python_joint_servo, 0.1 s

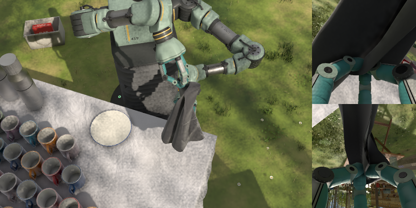R joints 129 3 -88 62 -110 95 131, 591 83 473, 58 27 -77, -2 95 32, 0, tips 0 -8 144, 5 7 143, -8 -3 141. L joints 79 42 -93 130 15 -81 -97, 589 84 206, 94 -34 -10, -9 -50 86, 0, tips 0 6 144, 7 -2 145, -6 -2 144. Torso joints 207. Camera 1193 -54 1278, -56 4 -83, 15 99 -5
right.servo_j([2.257, 0.051, -1.535, 1.085, -1.919, 1.654, 2.278])
right.gripper.move(0.000)
right.move_thumb(0.000, -0.008, 0.144)
right.move_index(0.005, 0.007, 0.143)
right.move_middle(-0.008, -0.003, 0.141)
left.servo_j([1.373, 0.733, -1.618, 2.263, 0.264, -1.408, -1.689])
left.gripper.move(0.000)
left.move_thumb(0.000, 0.006, 0.144)
left.move_index(0.007, -0.002, 0.145)
left.move_middle(-0.006, -0.002, 0.144)
torso.move(0.207)

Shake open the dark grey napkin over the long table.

right.gripper.move(0.022)
right.move_thumb(0.000, 0.014, 0.129)
right.move_index(-0.019, -0.011, 0.121)
right.move_middle(0.018, -0.010, 0.122)
left.gripper.move(0.029)
left.move_thumb(0.000, -0.015, 0.129)
left.move_index(-0.023, 0.013, 0.118)
left.move_middle(0.023, 0.013, 0.119)
